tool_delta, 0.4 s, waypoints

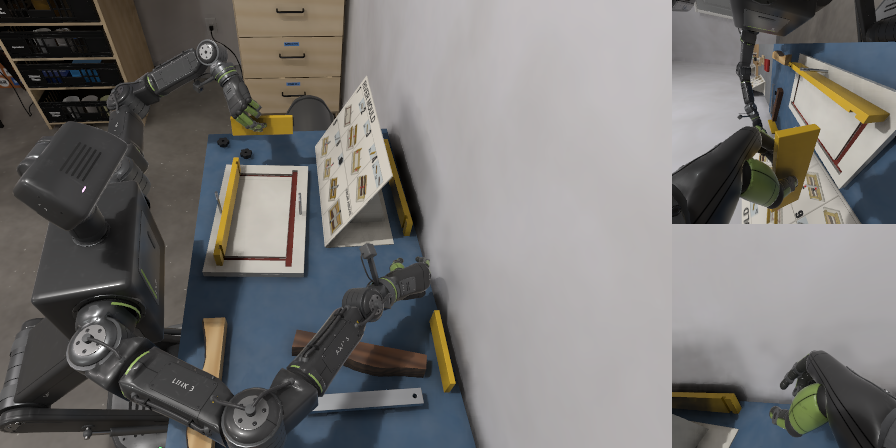R 205 824 578, 12 58 80, 98 -19 -1, 15, tips 15 26 125, 15 68 125, 6 43 74, -10 40 66, -22 39 59. L -183 758 990, 71 71 1, -1 0 100, 6, tips 18 -34 124, 24 -56 125, 7 -53 125, -10 -43 56, -22 -42 51. Base. Camera 946, 3 77 64, 100 -4 0

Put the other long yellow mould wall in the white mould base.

R519516610484517514500t500500500i500500500r500500500l500500500 L500501500500500500494t498469486i496517492m498513493r500501500l500500500 B500500500
